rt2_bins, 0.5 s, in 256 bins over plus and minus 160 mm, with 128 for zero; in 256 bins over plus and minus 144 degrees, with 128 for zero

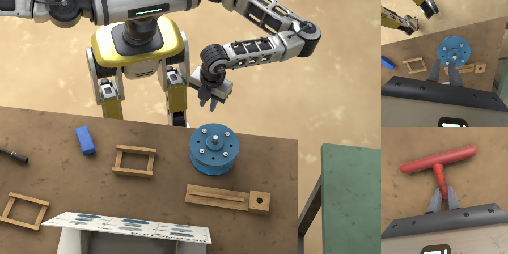R 179 -526 816, 0 0 -100, -77 64 0, 17. L 343 116 1034, 0 0 -100, 73 68 0, 21. Base. Camera 1249 -288 2466, -50 20 -84, 28 96 6

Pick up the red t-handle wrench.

0 128 128 170 128 128 128 254 128 128 128 128 128 128 206 128 128 128
